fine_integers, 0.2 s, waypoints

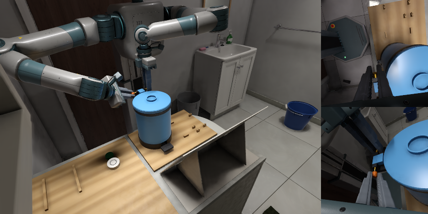R 305 -276 242, -34 77 -54, 76 -11 -64, 13. L 319 -179 247, 0 0 -100, 99 -16 0, 12. Base. Camera 968 -635 655, -64 53 -56, 66 75 -5
30532,-27573,24223,-18176,-11406,-1650,1277,31950,-17932,24685,23931,20349,-13,1225,0,0,0

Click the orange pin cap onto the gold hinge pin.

30579,-27185,24328,-18176,-11407,-1652,0,31978,-17836,24700,23969,20290,-19,0,4,9,2
